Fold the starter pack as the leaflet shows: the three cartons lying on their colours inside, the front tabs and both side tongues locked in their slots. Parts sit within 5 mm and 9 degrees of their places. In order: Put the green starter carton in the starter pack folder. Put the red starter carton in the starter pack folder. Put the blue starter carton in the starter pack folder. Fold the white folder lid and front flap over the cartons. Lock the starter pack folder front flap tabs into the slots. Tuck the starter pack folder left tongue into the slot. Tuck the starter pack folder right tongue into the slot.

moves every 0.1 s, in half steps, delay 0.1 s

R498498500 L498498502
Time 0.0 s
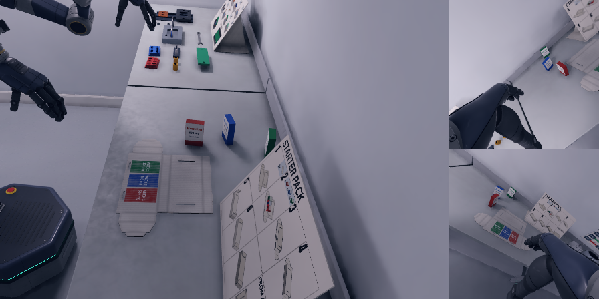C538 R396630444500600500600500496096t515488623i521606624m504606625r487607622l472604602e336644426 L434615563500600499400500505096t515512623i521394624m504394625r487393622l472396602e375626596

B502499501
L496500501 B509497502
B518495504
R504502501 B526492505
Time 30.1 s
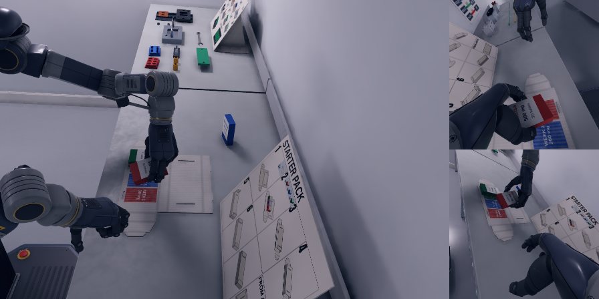C538 R446663376500600500572500569075t516502625i524592626m506591626r490540566l479539560e373651324 L463670441473596511467480592056t515488625i524417625m506417625r490457556l478458551e425648513

L487522471478520520500
L488524477478520520500
L493526485478520520500
L497528492480518518500
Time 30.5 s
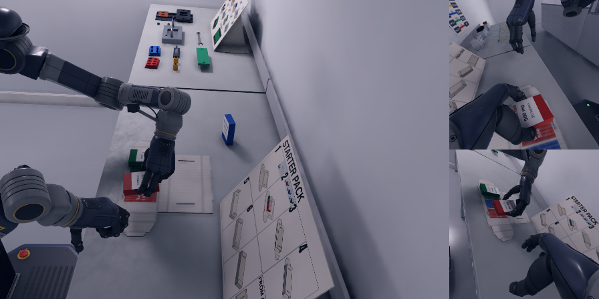C538 R446663376500600500572500569075t516502625i524592626m506591626r490540566l479539560e373651324 L460675433459591501484492598056t515488625i524417625m506417625r490457556l478458551e424651506

L498518496487510511500
L496506500
hold
hold
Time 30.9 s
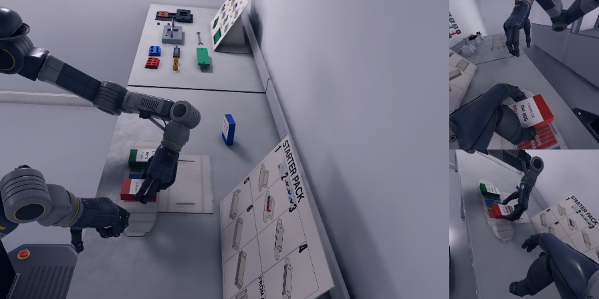C538 R447663376500600500572500569075t516502625i524592626m506591626r490540566l479539560e373651324 L459679431450587495493501600056t515488625i524417625m506417625r490457556l478458551e424653503

L500524504500502498500
L503548506
L501546506
L498530502
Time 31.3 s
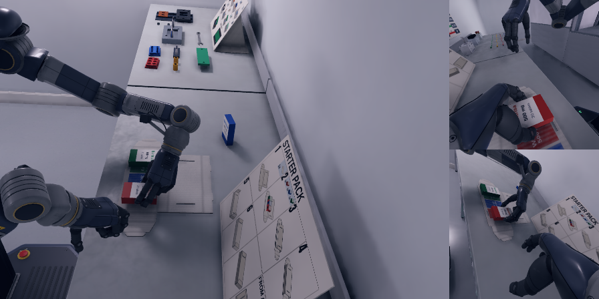C538 R446663376500600500572500569075t516502625i524592626m506591626r490540566l479539560e373651324 L460685432451587496494501600056t515488625i524417625m506417625r490457556l478458551e423654502

L498514500
hold
hold
L496498502500502500500t501486499i499507500m500506499
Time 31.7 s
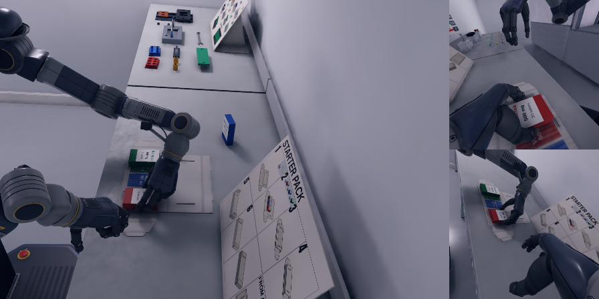C538 R446663376500600500572500569075t516502625i524592626m506591626r490540566l479539560e373651324 L460689432451587496494501600056t515488625i524417625m506417625r490457556l478458551e422655502

Lt500495500i500502500m500502500
L498498502t500501500i500499500m500499500
Lt500502500i500498500m500498500
Lt500503500i500497500m500497500
Lt500504500i500496500m500496500
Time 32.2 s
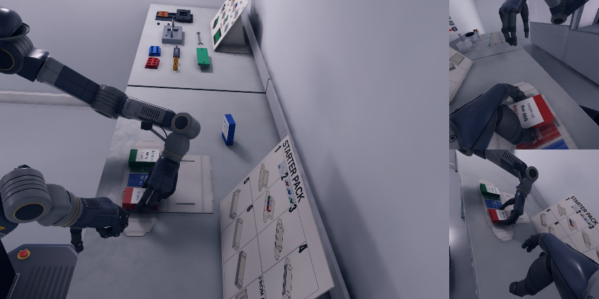C538 R446663376500600500572500569075t516502625i524592626m506591626r490540566l479539560e373651324 L460689432451587496495501600060t515491625i524416626m506415625r490457556l478458551e423655501

Lt500508500i500493500m500493500r500502504l501502502
Lt500506500i500495500r500501503l500501502
Lm500497500r500502507l501502506
Lr500500504l500501503
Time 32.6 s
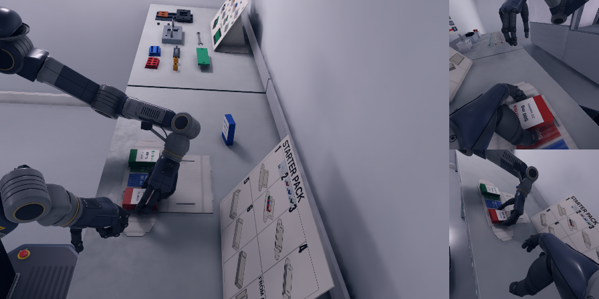C538 R446663376500600500572500569075t516502625i524592626m506591626r490540566l479539560e373651324 L460689432451587496495501600073t515497625i524409626m506409625r490458559l478460553e423655501

Lr500500504
Lr500500502l501501503
Lr500500502l501500504
Lr500500502l501501502
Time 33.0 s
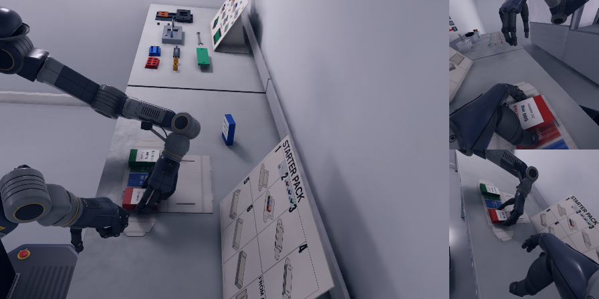C538 R446663376500600500572500569075t516502625i524592626m506591626r490540566l479539560e373651324 L460689432451587496495501600075t515498625i524409626m506408625r490459563l478461556e423655501

Lr500500502l500500501
L496494502r500501501
L494464501502498496500r500501501
L494434503501498490500e508482519
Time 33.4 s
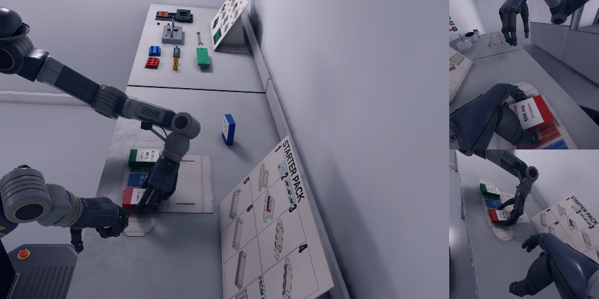C538 R446663376500600500572500569075t516502625i524592626m506591626r490540566l479539560e373651324 L460689432451587496495501600075t515498625i524409626m506408625r490459566l479461559e423655502

L497438512502498478500
L502458524505498469500
L509474535505498465500
L518478545505496465500
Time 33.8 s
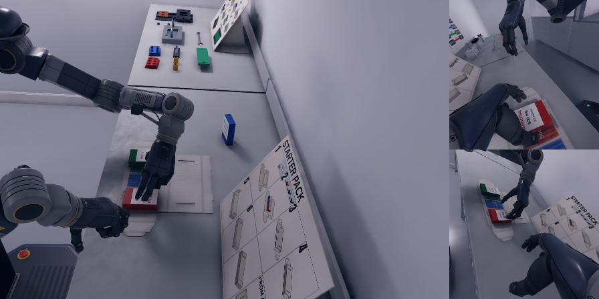C538 R446663376500600501572500569075t516502625i524592626m506591626r490540566l479539560e373651324 L460677434465594498493500600075t515498625i524409626m506408625r490460566l479461559e423653508

L523480558505496465500
L526480568505498463500
L529482578505498463500
L532486585507496465500e475502555
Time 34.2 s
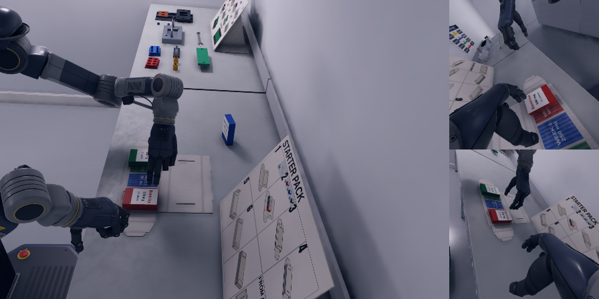C538 R446663376500600501572500569075t516502625i524592626m506591626r490540566l479539560e373651324 L467673447492600501490498600075t515498625i524409626m506408625r490460566l479461559e419654518

L534492587507496465500e471504553
L538496587505498465500e466510547
L540496587505498465500
L540494587505498465500
